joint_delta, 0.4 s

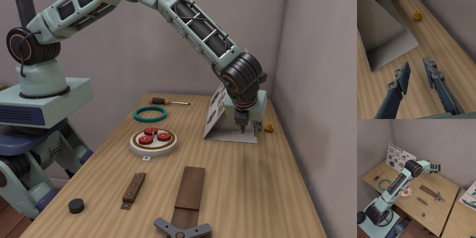R joints 6 58 -13 72 58 64 60, 678 33 106, 17 61 -77, 96 -28 0, 32. Torso joints 355. Base. Camera 600 -701 466, -17 89 -42, 98 19 -1

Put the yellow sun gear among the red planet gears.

R479558512423553475547499 B500500500
